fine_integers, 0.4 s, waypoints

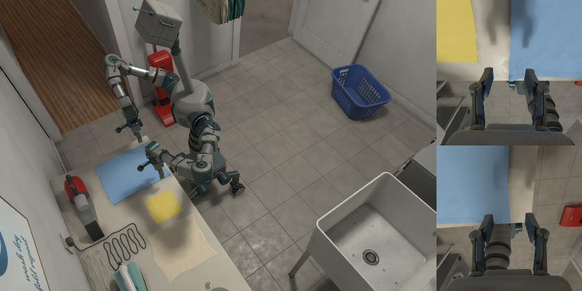R 377 -86 847, -1 -1 -100, -1 -100 1, 55. L 377 209 845, 0 0 -100, -1 -100 0, 55. Base. Camera 596 1156 2310, -32 -51 -80, -85 53 0
37697,-8614,84662,31352,-174,-162,5472,37675,20949,84504,31390,-172,58,5455,0,0,0

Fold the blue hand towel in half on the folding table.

44644,-7589,84293,30769,-6137,-114,5118,44618,20053,84335,30764,-6122,80,4937,-15,1,0
